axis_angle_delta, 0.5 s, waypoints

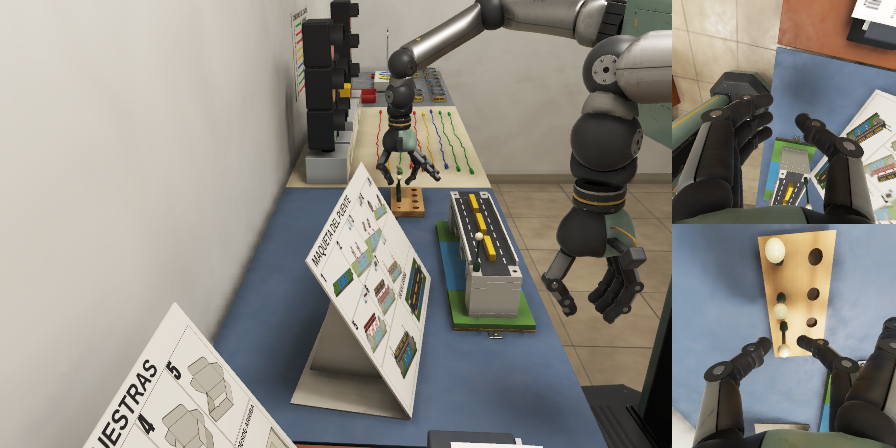R 541 -421 85, -1 0 -100, -99 11 1, 29, tips 0 -24 145, 23 103 129, 0 23 147, -23 103 129. L 391 391 203, -6 0 -100, 100 0 -6, 25, tips 0 22 145, 23 -21 147, 0 -21 147, -23 -21 147. Base. Camera 735 1024 636, -1 -90 -43, -100 3 -3

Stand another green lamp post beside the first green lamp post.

right position: -0.2 0.2 -1.9; rotation: -0.17 -0.76 -0.62 0.9; gripper: 2.9; thumb: 0.0 0.0 0.0; index: 0.0 0.0 0.0; middle: 0.0 0.0 0.1; ring: 0.0 -0.1 0.0
left position: 0.0 0.0 -0.1; rotation: -0.88 -0.45 0.15 0.1; gripper: 2.6; thumb: 0.0 0.1 0.0; index: 0.0 0.0 0.1; middle: 0.0 0.0 0.0; ring: 0.0 0.0 0.0
base: 0.0 0.0 0.0
